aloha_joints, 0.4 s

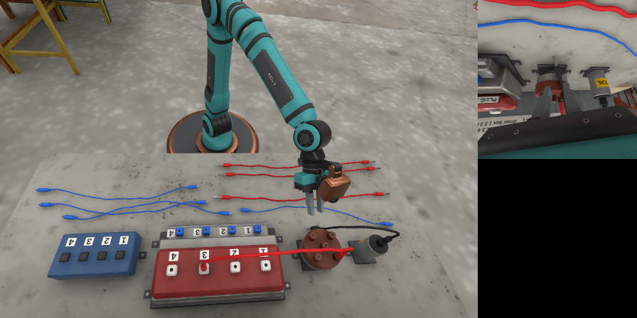R joints -5 -2 112 -25 29 27, 771 18 103, 67 -15 -72, 12 99 -9, 24. Base. Camera 892 -355 720, -50 32 -81, 44 89 8
[-0.091, -0.027, 1.953, -0.437, 0.515, 0.475, 0.21, 0.000, 0.000, 0.000]

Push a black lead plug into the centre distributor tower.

[-0.217, 0.094, 1.905, -0.970, 0.821, 1.250, 0.21, 0.000, 0.000, 0.000]
